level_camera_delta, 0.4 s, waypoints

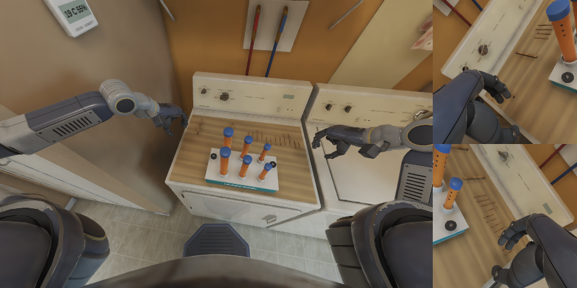R 378 434 276, 0 100 -1, -37 1 93, 33, tips 15 23 124, 24 70 125, 7 71 125, -10 40 64, -21 38 58. L -154 432 374, 0 100 0, -64 0 -77, 45, tips 15 -17 124, 24 -77 126, 7 -76 125, -10 -40 66, -21 -39 59. Base. Head 0 55. Camera 1569, 0 82 57, 100 0 0

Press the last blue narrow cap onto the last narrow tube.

R521499504500503499499t500499500i500500500m500500500r500501502l500501501 L500500500500500500501t500500500i500500500r500500500l501500500 B500500500 E499500
